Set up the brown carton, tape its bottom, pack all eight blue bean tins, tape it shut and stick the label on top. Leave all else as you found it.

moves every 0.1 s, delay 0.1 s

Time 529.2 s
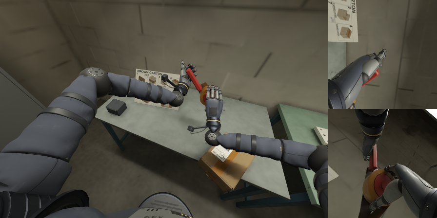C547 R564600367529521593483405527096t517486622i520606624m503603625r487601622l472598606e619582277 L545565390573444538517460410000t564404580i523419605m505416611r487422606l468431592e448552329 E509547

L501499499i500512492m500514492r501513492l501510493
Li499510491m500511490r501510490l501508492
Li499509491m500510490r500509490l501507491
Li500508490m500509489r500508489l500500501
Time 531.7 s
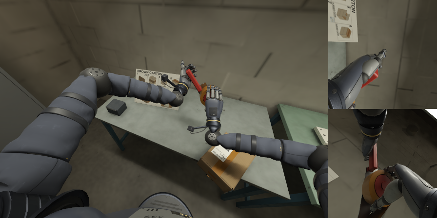C547 R564600367528521594484405526096t514484622i520608623m503602626r488600622l472598606e619582277 L545565390574444538517461410000t564404580i523425603m505423609r487427604l469436588e448552329 E509547

Li500496502
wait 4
Rt495550503i502484504
hold
hold
L498497494498493501500
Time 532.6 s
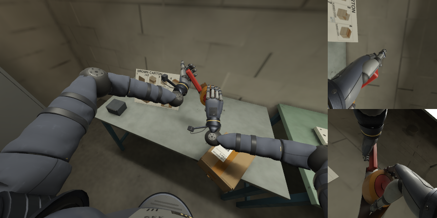C547 R564600367528521594484405526096t515484622i521609623m503602626r488600622l472598606e619582277 L545565390574444538517460410000t564404580i523420605m505416611r487422606l468431591e448552329 E509547

L496495490497487502500
L498495490498489501500
L501495494499494500500
Rt499550504r500494501
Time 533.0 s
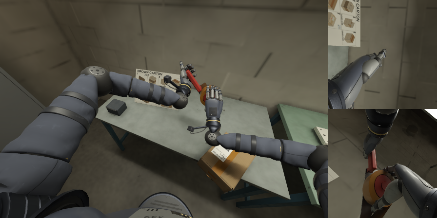C547 R564600367529521594483405526096t512484621i522608623m504602626r488600622l472598606e619582277 L543564387569446549529458414000t564404580i523420605m505416611r487421606l468431591e449551329 E509547

hold
Rt500551504
Ll500501500
hold
Rt500551504i499485504r500494501 L502499500
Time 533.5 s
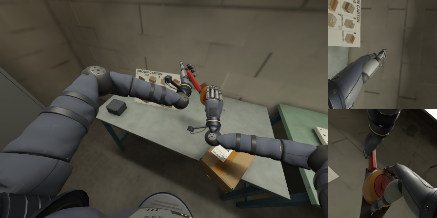C547 R564600367529521593483405526096t513484621i522608623m504602626r487600622l472598606e619582277 L544564387569447549530458414000t564404580i523420605m505416611r487421606l468431591e450550329 E509547

L502499502i499511494m500512494r500512494
L501499502i499513493m500514492r500514492
Rt501551504 Li500512492m500514492r501513492
Li500504497m500512490r501511490
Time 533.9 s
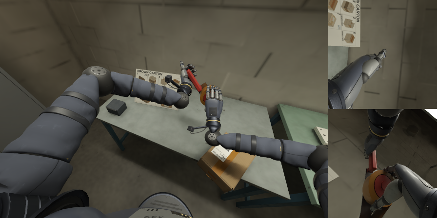C547 R564600367529521593483405527096t514484622i522608623m503602626r487600622l472598606e619582277 L544564388569447549530458414000t564404580i522429600m505426606r487431601l468431591e451551329 E509547

L500499499500500500500i500497502m500510490r501509490
Lm500509489r500501500
Lm500507489r500497504
Li500502498m500501499r500501499l501505496
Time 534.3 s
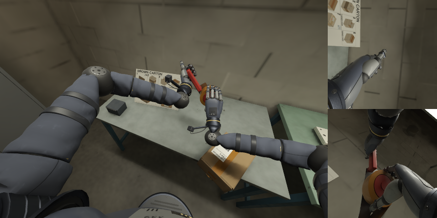C547 R564600367529521593483405527096t516484622i521608623m503601626r487599623l472598606e619582277 L544564388569447549530459414000t564404580i522430599m505440593r488442591l468432591e451551329 E509547

Li500503498m500501499r500502498
Rt497551504 Lt498499500i500504497m500501498r500503497l501505496
Lt496498499i500505497m500502497r500503497l500504498
Lt495498499i500505496m500502496r500503496l500504498
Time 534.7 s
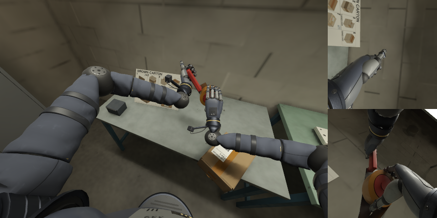C547 R564600367529521593483405527096t516484622i521608623m503601626r487599623l472598606e619582277 L544564388569447549530459414000t564404580i522432598m505442589r488442592l469437587e451551329 E509547

Lt495498499i500505496m500502496r500503496l500504497
Lt495498499i500505496m500502496r500503496l501504497
Lt496498499m500502496
Li500503497m500502496r500502497
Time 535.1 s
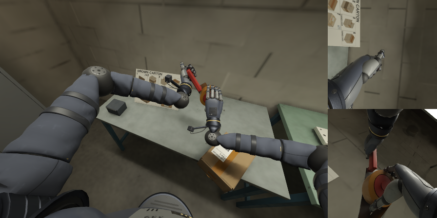C547 R564600367529521593483405526096t516484622i521608623m503601626r487599623l472598606e619582277 L544564388569447549530459414000t558402579i522438593m505445584r488446587l470441584e451551329 E509547

Lt498499499i500503497r500502497
Rt496552503i500486504m502482499 Li500503497m500501496r500502497l500502499
L501499499i500503497m500501496r500502497
L501499500499500500500i500503497m500501496r500502497
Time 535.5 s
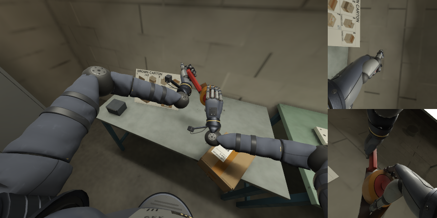C547 R564600367529521594483405526096t516484622i521608623m503602626r487599623l472598606e619582277 L544564388569447549530459414000t554400578i523442589m505447581r488448583l470443583e451551329 E509547

L501499501i500502497m500501496r500502497l500502499
L501499501i500502497m500501496r500501497
L501500501499500499500i500502497m500501496r500501497
L501500502i500502497r500501497l500501499
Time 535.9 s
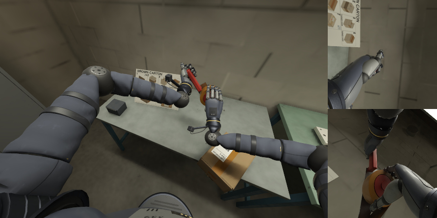C547 R564600367529521594483405526096t515484622i521609623m503602626r487600622l472598606e619582277 L544564389569447550530458414000t554400577i523445585m505448579r488450579l470445582e451551329 E509547

L501499502499500500500i500502497m500501496r500501497l500501499
L502500501i500502497m500501496r500501497
L501500501499499500500i500502497r500501497l500501499
L501500501i500502497m500501496r500501497
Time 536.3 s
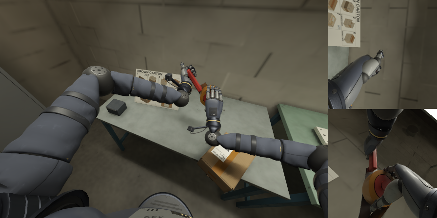C547 R564600367529521593483405526096t515484622i521609623m503602626r487600622l472598606e619582277 L545564390569448550530457415000t554400577i522447582m505451577r488452576l470446581e451551329 E509547

Li500502497r500501497l500501499
L501499499499500499500i500501497m500501496r500501497l501501499
L500499499i500501497r500501497
Lt501500501i500501497m500501496l500501499
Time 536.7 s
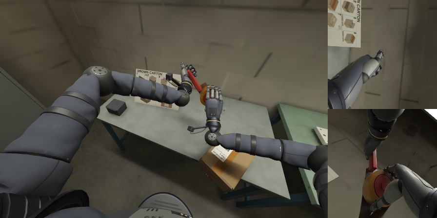C547 R564600367529521593483405526096t515484622i521609623m503602626r487600622l472598606e619582277 L545564391569449551530456415000t554400577i522448580m505453575r488453574l470447580e451551329 E509547

Rt497539505i500489503m502485500r501495501 Lt504501501i500501497r500501497l500501499
Rt499513503i500497501m501495500r500498500 Lt506503502i500501497
Rt500499500i500501500m500501500r500501500l500501500 Lt507504501i500501497m500501496r500501497l500501499
Rt500499499i500503499m500503500r500503500l500502499 Lt506503501i500501497l500501499
Rt499498498i500505497m500504499l500503499 Lr500501497
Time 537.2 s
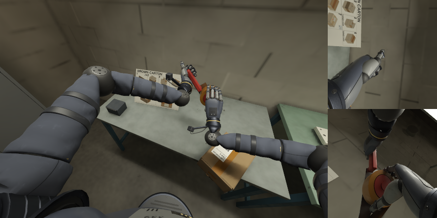C547 R564600367529521594483405526096t516483621i521609623m503602626r487600622l472598606e619582277 L545564391569449551530456415000t560403579i522449578m505454574r488455573l471448579e451550329 E509547

Rt499498498m500505499r500505500l500504498 L500499499i500501497m500500496l500501499
Rt498494495i500509494m500511494r500511495l501510494 Lr500501497
Rt496495496r500513494l501509494 Li500501497m500500496l500501499
Rt499497498m501507496r501509495 Ll500501499
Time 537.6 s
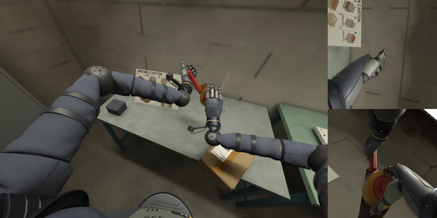C547 R564600367529521593483405527096t515478618i521611622m503609624r487607622l472603603e619582277 L545565391569449551530456415000t565405580i522450577m505455573r488456572l470449578e451551329 E509547

Rt503501501r501505497l500504497 Li500501496r500501497
Rt504503502l499504497 Lm500500496l500501499
Rt503502501r500501499
Rt499501500i500500498l499504497 Li500501496r500500497l501501499
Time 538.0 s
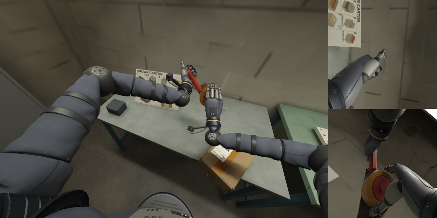C547 R564600367529521593483405527096t516477617i521616620m504616620r488616616l473608600e619582277 L545565391569449551530457415000t565405580i522451577m505455573r488456572l470449577e451551329 E509547

hold
Ri500499499 Lm500500496l500501499
Rl499504497
Ll500501499
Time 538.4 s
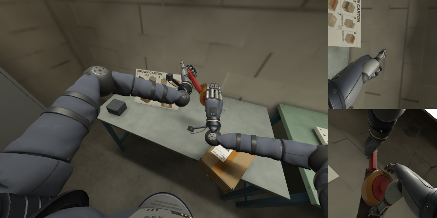C547 R564600367529521593483405527096t515478617i521615618m504616620r488617616l473610598e619582277 L545565391569449551530457415000t565405580i522451577m505455573r488456572l471450577e452551329 E509547

hold
Ll501501499
Rt500498499i500504497m500505496r500504497l500504496
Rt497492495i500508494m500509493r500508494l499507493
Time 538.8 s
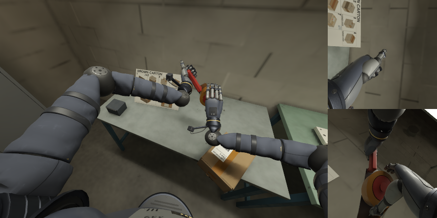C547 R564600367529521593483405527096t515478617i521616618m504616620r488617616l472613596e619582277 L545565391569448551530457415000t565405580i522451576m505456573r488456572l471451576e452551329 E509547

Rt500492495 Ll500501499
Rm500504497
hold
Ll500501499
